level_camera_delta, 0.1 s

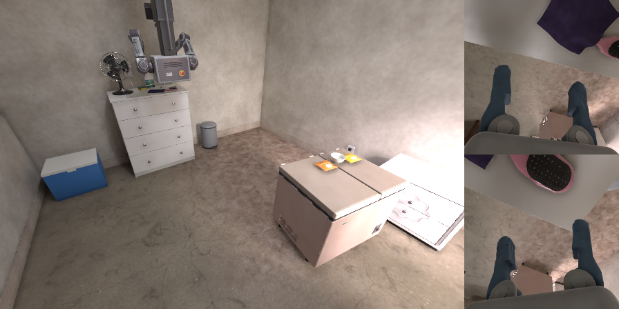R -640 345 2256, 0 100 0, 29 0 96, 72. L -888 255 2132, 0 100 0, 84 0 54, 72. Base. Camera 1457, 0 51 86, 100 0 0

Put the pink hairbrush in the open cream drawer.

R487520508501477501500 L500500500
